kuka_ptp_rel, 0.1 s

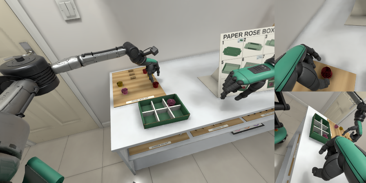R joints 99 43 -80 66 129 -89 -84, 573 -176 876, -5 13 -99, -31 94 14, 25, tips 14 19 125, 15 75 125, 7 43 74, -10 40 66, -22 40 59. L joints 107 48 -96 87 87 -46 34, 661 151 857, -6 -27 -96, -98 21 0, 36, tips 15 -11 124, 15 -82 126, 7 -43 74, -10 -41 66, -22 -39 59. Torso joints 149. Base. Head 23 29. Camera 194 36 1192, 65 34 -68, 38 -92 -10

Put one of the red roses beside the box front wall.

R: GRIP(25.4)
L: PTP_REL {A1 -0.98, A2 -0.32, A3 -0.18, A4 -0.41, A5 -0.59, A6 0.94, A7 0.05}
L: GRIP(36.8)
